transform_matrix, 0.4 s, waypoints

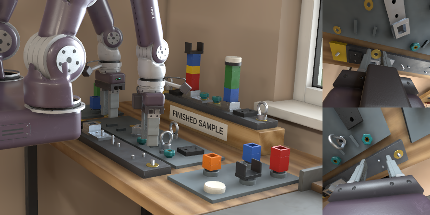R 335 -151 69, 0 -1 -100, -36 -93 1, 56. L 364 114 76, 0 -1 -100, 3 -100 1, 31. Base. Camera -398 -1258 448, 56 80 -22, 83 -56 4
right matrix: 0.934 -0.358 -0.004 0.335 -0.358 -0.934 -0.009 -0.151 -0.001 0.010 -1.000 0.069; gripper: 0.056
left matrix: 1.000 0.030 0.005 0.364 0.030 -0.999 -0.013 0.114 0.004 0.013 -1.000 0.076; gripper: 0.031
base: 0.000 0.000 0.000

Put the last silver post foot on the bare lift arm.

right matrix: 0.819 -0.574 -0.007 0.382 -0.574 -0.819 -0.002 -0.059 -0.004 0.006 -1.000 0.069
left matrix: 0.992 0.127 0.001 0.322 0.127 -0.992 0.005 0.213 0.002 -0.005 -1.000 0.074; gripper: 0.021
